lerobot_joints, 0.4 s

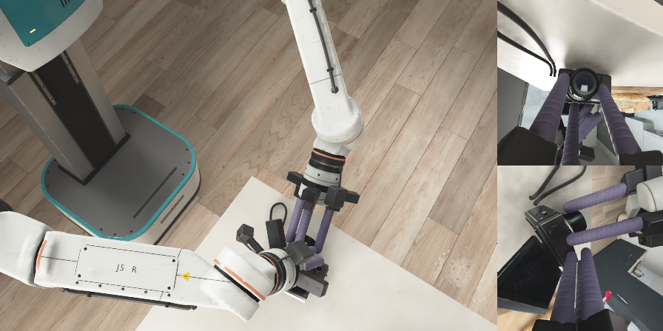R joints 84 31 93 59 96 68 141, 828 -111 86, 24 60 -76, -66 68 32, 10. L joints 95 13 57 58 -1 -39 -46, 795 -89 49, 21 -76 -61, 86 44 -26, 51. Torso joints 780. Camera 866 -359 902, -26 37 -89, 82 57 -1
{"right_j1.pos": 84.0, "right_j2.pos": 31.3, "right_j3.pos": 93.4, "right_j4.pos": 58.7, "right_j5.pos": 96.2, "right_j6.pos": 68.4, "right_j7.pos": 141.3, "right_grip.pos": 8, "left_j1.pos": 95.5, "left_j2.pos": 13.5, "left_j3.pos": 57.1, "left_j4.pos": 58.4, "left_j5.pos": -0.6, "left_j6.pos": -39.2, "left_j7.pos": -46.4, "left_grip.pos": 44, "t1.pos": 779.6}

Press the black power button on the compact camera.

{"right_j1.pos": 84.9, "right_j2.pos": 32.0, "right_j3.pos": 93.1, "right_j4.pos": 59.4, "right_j5.pos": 96.1, "right_j6.pos": 69.3, "right_j7.pos": 141.5, "right_grip.pos": 9, "left_j1.pos": 95.4, "left_j2.pos": 13.5, "left_j3.pos": 57.1, "left_j4.pos": 58.3, "left_j5.pos": -0.5, "left_j6.pos": -39.2, "left_j7.pos": -46.4, "left_grip.pos": 39, "t1.pos": 779.4}
